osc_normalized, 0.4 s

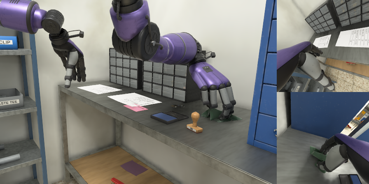R 620 -766 910, 4 -17 -98, -91 -40 3, 53, tips 26 42 218, 41 122 219, 11 121 219, -17 70 115, -38 69 104. L 764 -25 1007, 0 0 -100, -100 0 0, 168, tips 26 19 216, 37 -182 218, 7 -183 219, -22 -184 213, -49 -181 180. Camera -349 -502 1207, 97 11 -22, 11 -99 1

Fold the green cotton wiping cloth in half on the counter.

[0.001, 0.002, -0.029, 0.000, 0.000, 0.000, 0.37, 0.000, 0.000, 0.000, 0.000, 0.000, 0.000, 0.000, 0.000, 0.000, 0.000, 0.000, 0.000, 0.000, 0.000, 0.000, 0.000, 0.000, 0.000, 0.000, 0.000, 0.000, -1.00, 0.000, 0.000, 0.000, 0.000, 0.000, 0.000, 0.000, 0.000, 0.000, 0.000, 0.000, 0.000, 0.000, 0.000, 0.000]
